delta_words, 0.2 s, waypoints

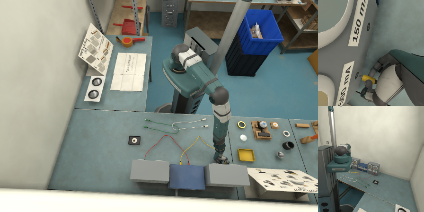R 479 1230 182, 70 39 -59, -47 88 3, 3, tips 19 32 106, 20 55 107, 7 46 62. Base. Camera 1267, 1 88 47, 100 -1 0

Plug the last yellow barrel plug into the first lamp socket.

R up 1 near 7 tipaway 0 close 3t500502499i501494496m500500500 B500500500
